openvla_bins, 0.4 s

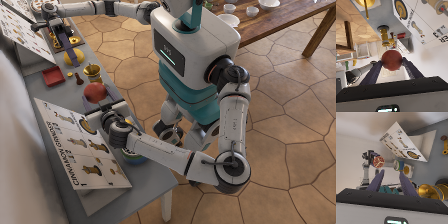R -393 -218 913, 50 85 -15, -21 29 93, 56. L -257 -60 783, -49 -47 73, -86 39 -33, 76. Base. Camera 896, 0 -59 -81

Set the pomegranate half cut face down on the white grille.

95 91 188 174 103 146 111 149 155 143 77 152 119 116 128 128 128
